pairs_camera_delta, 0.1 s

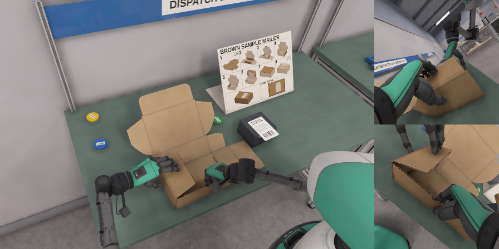R 91 230 1035, -5 74 67, -60 -56 57, 0, tips 15 40 124, 20 52 125, 5 52 124, -12 49 121, -27 50 109. L -67 183 993, 58 25 77, -67 69 28, 72, tips 15 -3 124, 21 -91 124, 4 -89 125, -13 -90 121, -27 -89 109. Base. Camera 1834, 7 -67 -74

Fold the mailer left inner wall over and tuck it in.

R: position x=+0 y=+4 z=+5 rotation rx=-0.2 ry=+0.2 rz=-0.4 thumb thumb_x=+2 thumb_y=+32 thumb_z=-16 index index_x=-1 index_y=-23 index_z=-12 middle middle_x=+0 middle_y=-3 middle_z=-1 ring ring_x=+0 ring_y=-2 ring_z=-1 little little_x=+0 little_y=+0 little_z=+0 | L: position x=+0 y=+1 z=+2 rotation rx=-0.3 ry=-0.3 rz=+0.3 grip=+1 thumb thumb_x=+0 thumb_y=+0 thumb_z=+0 index index_x=+0 index_y=+0 index_z=+1 middle middle_x=+0 middle_y=-4 middle_z=+0 ring ring_x=+0 ring_y=+0 ring_z=+0 little little_x=-1 little_y=-3 little_z=-2 | base forward=+0 left=+0 turn_left=+0.0
